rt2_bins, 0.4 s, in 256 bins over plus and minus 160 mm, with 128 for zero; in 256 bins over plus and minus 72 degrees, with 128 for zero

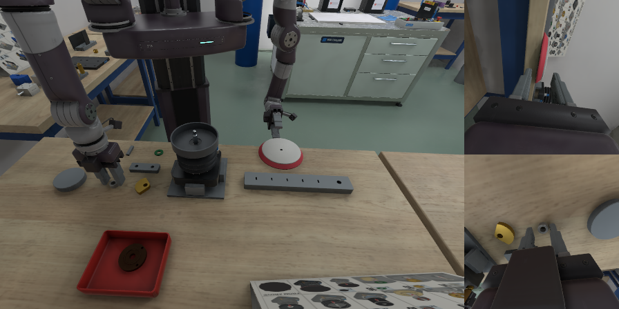R 372 -268 25, 0 0 -100, -35 -94 0, 34. L 275 300 9, 94 -34 0, 0 0 100, 40. Base. Camera 851 -71 499, -69 23 -68, 30 95 2

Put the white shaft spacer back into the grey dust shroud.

0 128 127 122 128 128 128 136 128 128 128 128 128 128 146 128 128 128
